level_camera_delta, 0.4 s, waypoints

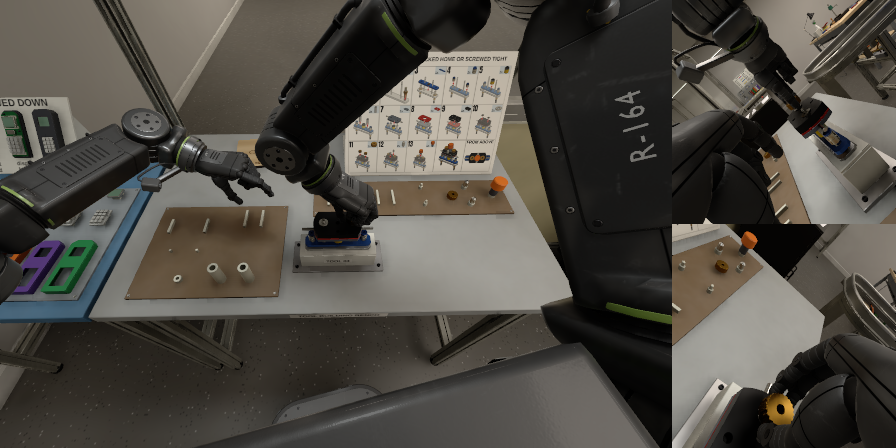R 32 397 308, 0 100 0, 100 0 -5, 19, tips 13 23 104, 20 55 105, 5 54 105, -9 35 47, -18 35 43. L -164 401 364, 43 90 -6, -89 43 12, 46, tips 12 1 103, 13 -79 103, 5 -36 62, -8 -33 55, -18 -32 50. Base. Head -13 53. Camera 534, 0 80 59, 100 0 0

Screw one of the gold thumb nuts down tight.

R500500500500467500504t500497500i500503500m500503500r500499500l500500500 L500500500500500500499t500500500i500501500m500500500r500500499l500500500 B500500500 E500500
